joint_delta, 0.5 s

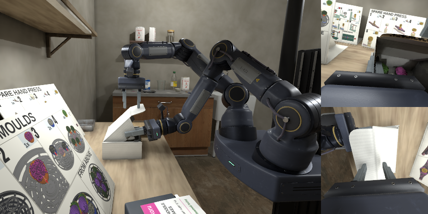R joints 17 42 45 77 -47 84 -59, 535 -180 195, -1 0 -100, 100 3 -1, 47. L joints -69 78 -31 101 -113 54 173, 547 -79 101, 98 9 -17, 10 -99 7, 3. Torso joints 490. Base. Camera 515 718 346, -11 -98 -17, -99 11 3

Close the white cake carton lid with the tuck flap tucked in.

R505506495514493478505499 L500497500500503499496502 B500500500
